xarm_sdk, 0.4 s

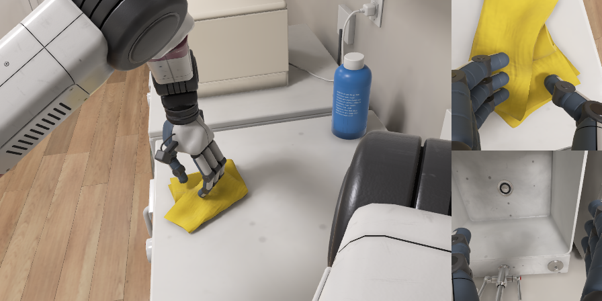R 508 22 547, 0 0 -100, 0 100 0, 126, tips 0 -75 145, 23 74 147, 0 74 147, -23 74 147. L 392 612 348, 1 -1 -100, -82 57 -1, 40, tips 0 29 145, 23 -28 147, 0 -28 147, -23 -28 147. Camera 430 -74 901, 3 81 -58, 99 -11 -9
right.set_servo_cartesian([507.6, 22.4, 546.7, 180.0, 0.1, -179.9])
right.set_gripper_position(850)
right.move_thumb(0.0, -75.3, 145.1)
right.move_index(23.0, 73.6, 146.7)
right.move_middle(0.0, 73.6, 146.7)
right.move_ring(-23.0, 73.6, 146.7)
left.set_servo_cartesian([392.0, 612.3, 348.1, -179.3, 0.0, -124.7])
left.set_gripper_position(267)
left.move_thumb(0.0, 29.3, 145.1)
left.move_index(23.0, -27.9, 146.8)
left.move_middle(0.0, -28.0, 146.7)
left.move_ring(-23.0, -27.7, 146.7)

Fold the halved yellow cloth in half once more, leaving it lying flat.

right.set_servo_cartesian([507.3, 22.4, 546.9, 179.9, 0.1, -179.9])
left.set_servo_cartesian([391.9, 612.3, 335.1, -179.2, 0.0, -125.0])
left.set_gripper_position(266)
left.move_thumb(0.0, 29.6, 145.1)
left.move_index(23.0, -27.3, 146.4)
left.move_middle(0.0, -27.4, 146.2)
left.move_ring(-23.0, -27.1, 146.8)
